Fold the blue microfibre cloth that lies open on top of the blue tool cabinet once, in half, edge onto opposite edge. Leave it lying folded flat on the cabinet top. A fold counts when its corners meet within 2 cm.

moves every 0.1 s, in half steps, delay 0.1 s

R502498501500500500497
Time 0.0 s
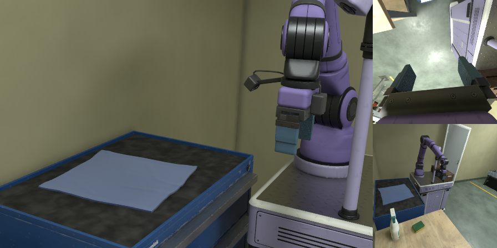C516 R558576469500600500547501588094e583485561

R492500507
R473504518500498500493
R453510533
R435516542500498500494
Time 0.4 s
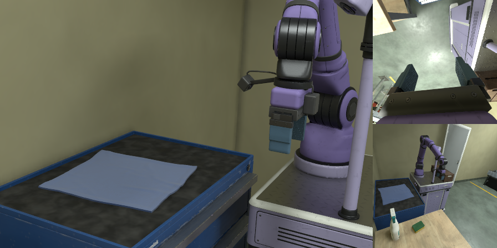C516 R552577473500600500546500589084e581485563

R426520549500498500500
R422524551500498500493
R425526550500496500500
R422528551500496500494
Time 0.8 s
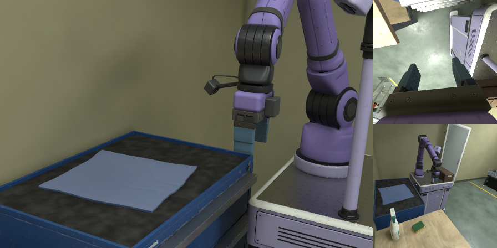C516 R538582482500600500545500589071e577486566

R425532550
R425534550499498502493
R426536549499496502500
R426538549500496500493
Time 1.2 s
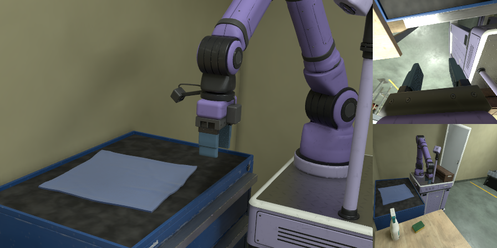C516 R518591494500600499542501591058e568488569

R428542548
R431544547502498501495
R431550547502496501500
R432554545
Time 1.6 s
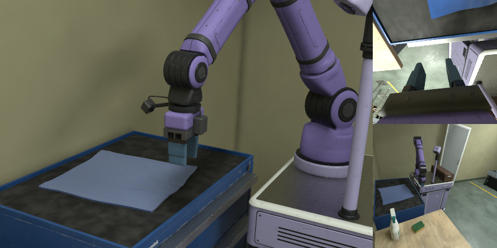C516 R502601504500600500540500592046e557494571

R438558541499498502500
R444562538499496502500
R453564533
R465564523500498500500
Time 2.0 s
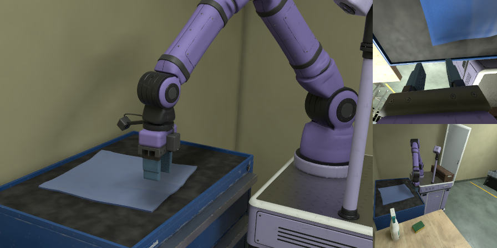C516 R489615512500600500538500592046e547501571

R481552513
R492536507
R498518504
R502506501
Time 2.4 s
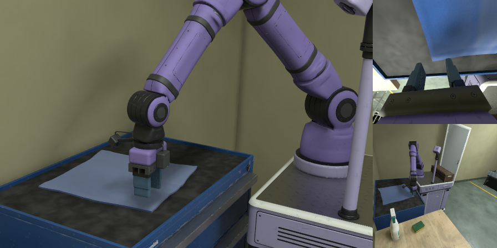C516 R486623514500600500537500593046e542506570

hold
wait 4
R504496500500498500500
hold
R504496500
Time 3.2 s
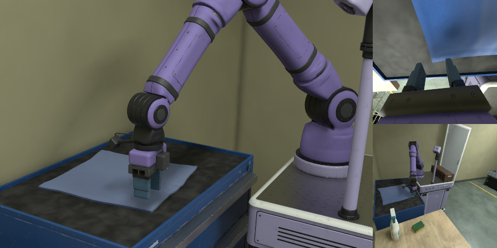C516 R486624514500600500537500593046e542506570

hold
hold
R502500501500500500478
R502514501
R500526500
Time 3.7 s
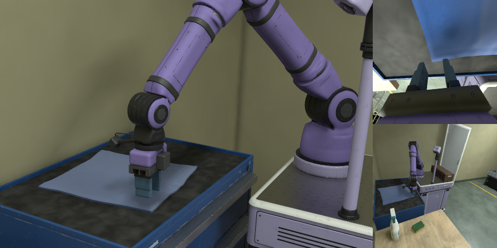C516 R486625514500600500537500593024e541506570

R502532501
R502532501499502502500
R503526499
R503520499
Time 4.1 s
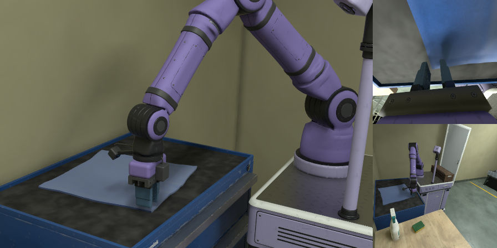C516 R486631514500600500537500593024e539509568

R502510501
R502504501
R504502502
R504502500
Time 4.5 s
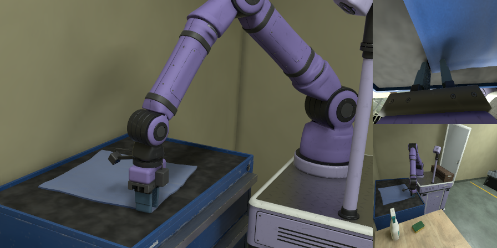C516 R486634514500600500538500593024e538511567

R503502499
R502502501500500500490
R504502502500500500490
R505502503500500500495
hold
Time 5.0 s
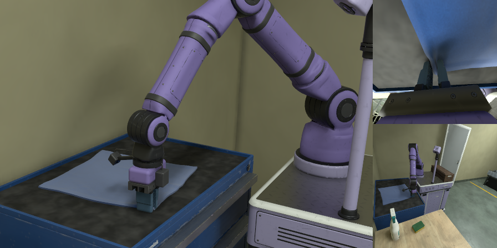C516 R486634515500600500538500593014e538511567

R504502502500500500496
R505502504
R505502504500500500497
hold
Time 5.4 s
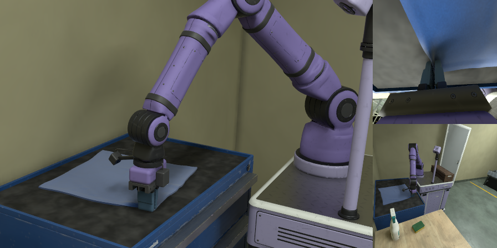C516 R486634515500600500538500593004e538511567

R505502503
hold
R504502502
R502502501500500500507
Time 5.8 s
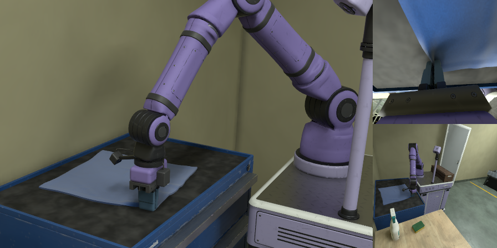C516 R487634515500600500538500593004e538510567

hold
hold
hold
R505488504
R506474510
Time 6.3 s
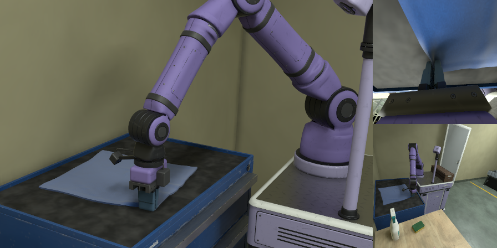C516 R487633516500600500538500593005e539510568

R508458515
R509446522
R513432533
R519428543
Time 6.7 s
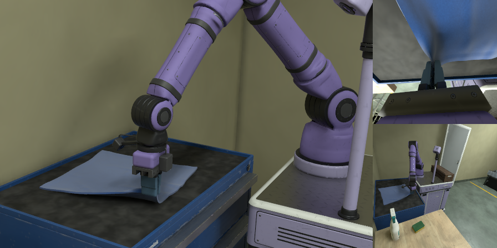C516 R488623521500600500538500593005e544502573

R523428553
R524434560
R527446568
R529456574
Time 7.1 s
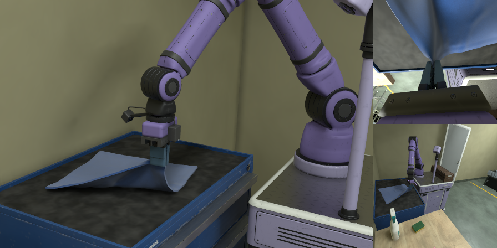C516 R493609534499600500538500593005e555492583

R533468580
R534482581
R534496581
R533506580
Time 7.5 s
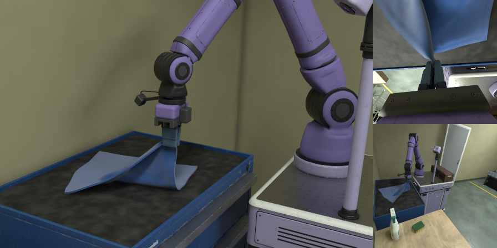C516 R500605552499600500538500593005e564485593

R530514572
R524520560
R520522547
R515518534
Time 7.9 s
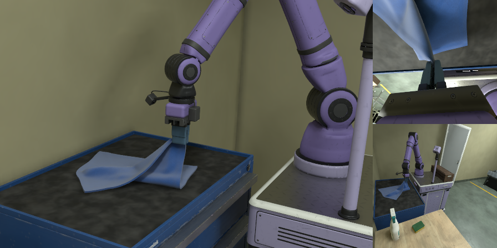C516 R505609564500600500538500593005e567483597

R509510518500502500500
R505502504
hold
hold
hold
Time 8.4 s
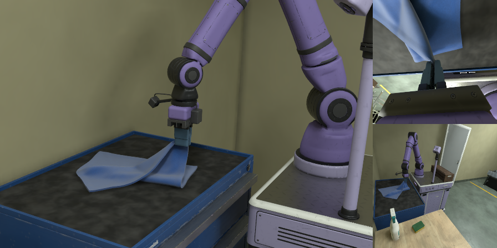C516 R506611567500600500538500592005e567483598

hold
hold
R501498498
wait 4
R504500502
R509508513495498502500
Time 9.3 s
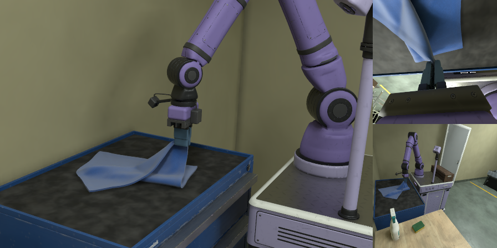C516 R506611567500600500538500592005e567483598

R515516525487498505500
R518528535480498508500
R521538539478496509500
R521546539476496508500
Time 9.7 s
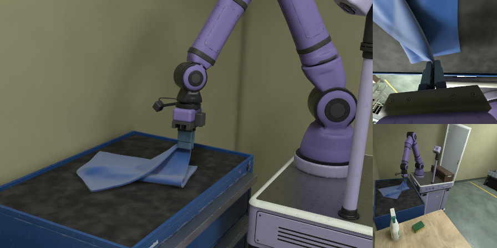C516 R508616573496599489536511592005e566483603

R518548535476496508500
R513546524479496507500
R508540511481496507500
R504530502487498505500
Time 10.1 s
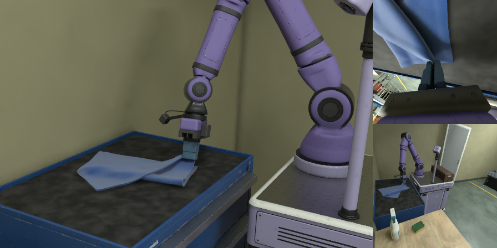C516 R511628580491595472532530590004e557490624

R503520499491500505500
hold
hold
hold
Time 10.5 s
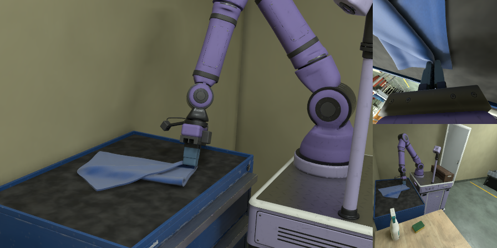C516 R512631580489594468531534589004e554492628

hold
R501496498500498500510
R501494498500498500520
R503488499500500500500
R501482498500500500503
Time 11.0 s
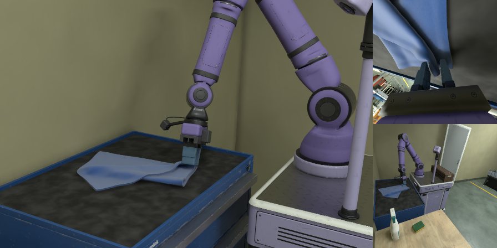C516 R512629580489594468531534589024e555492628

R495470496500498500500
R486460491502492501506
R469456481508482502500
R453460469511472501506
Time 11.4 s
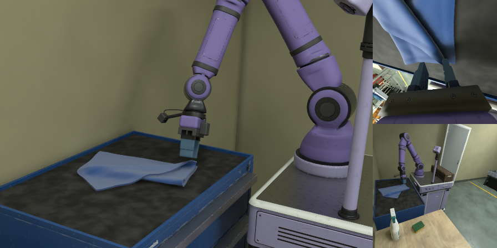C516 R508622578491595470524532592033e560488625

R443470462513468502500e481506466
R438478459513466502506
R436484458512466503500
R436492458512468503506
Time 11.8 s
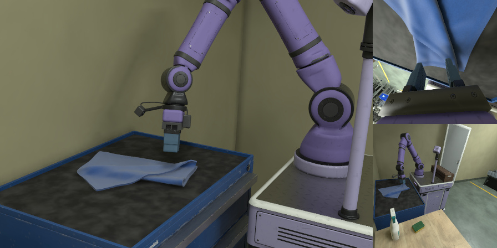C516 R494617569497597477500523597045e554491618

R436496458513468502500
R434500457513466502506
R436502458512466503500
R436506458513466504500
